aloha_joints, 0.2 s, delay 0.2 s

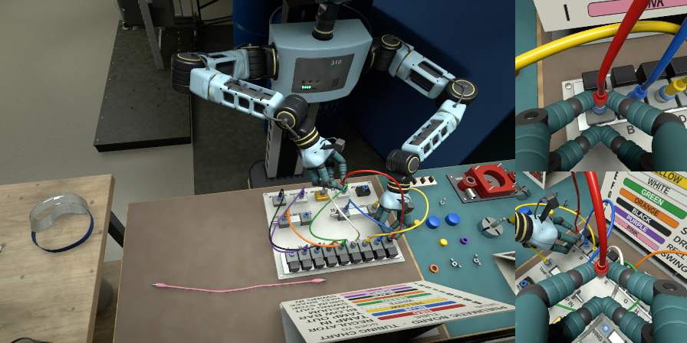R joints 125 50 -110 108 103 -47 104, 547 -88 1132, 50 50 -70, 70 -71 0, 5, tips 19 -10 130, 19 11 130, -19 5 130, -19 -4 130. L joints 88 38 -99 95 -127 54 -29, 628 109 933, 63 -15 -76, -21 -98 2, 5, tips 18 10 130, 19 -11 130, -19 -5 130, -19 4 130. Torso joints 680. Base. Camera 932 -371 1786, -56 11 -82, 16 99 3
[1.535, 0.655, -1.727, 1.664, -2.222, 0.945, -0.514, 0.04, 0.018, 0.010, 0.130, 0.019, -0.011, 0.130, -0.019, -0.005, 0.130, -0.019, 0.004, 0.130, 2.179, 0.878, -1.911, 1.892, 1.802, -0.813, 1.809, 0.04, 0.019, -0.010, 0.130, 0.019, 0.011, 0.130, -0.019, 0.005, 0.130, -0.019, -0.004, 0.130, 0.680, 0.000, 0.000, 0.000]

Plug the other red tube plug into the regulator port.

[1.510, 0.640, -1.737, 1.635, -2.231, 0.923, -0.519, 0.00, 0.018, -0.013, 0.117, 0.020, 0.022, 0.108, -0.019, 0.026, 0.107, -0.019, -0.027, 0.106, 2.174, 0.874, -1.911, 1.883, 1.806, -0.813, 1.802, 0.00, 0.019, 0.011, 0.118, 0.019, -0.023, 0.108, -0.019, -0.026, 0.106, -0.019, 0.027, 0.107, 0.680, 0.000, 0.000, 0.000]
